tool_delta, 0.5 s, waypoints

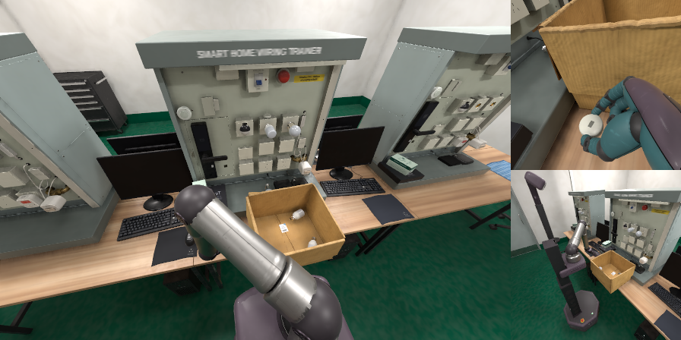R -107 831 454, -15 70 70, 98 1 20, 18, tips 15 23 124, 15 67 126, 7 44 66, -10 41 59, -22 41 53. Base. Head -12 43. Camera 950, 0 68 73, 100 0 0

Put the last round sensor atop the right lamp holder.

R552515380501501499485t501513497i501488497m500501497r500502497l500501498 B500500500
